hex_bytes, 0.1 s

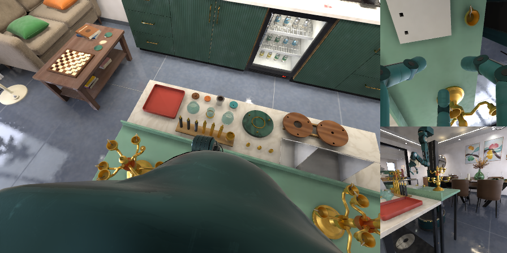R 63 730 167, -15 96 -25, -78 -27 -57, 55, tips 0 -35 152, 31 18 152, -31 18 152. Base. Camera 1719, 0 89 46, 100 0 0

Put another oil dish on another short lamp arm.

8CB79A8547E07E68E7A12800800800800800800800800800800800800
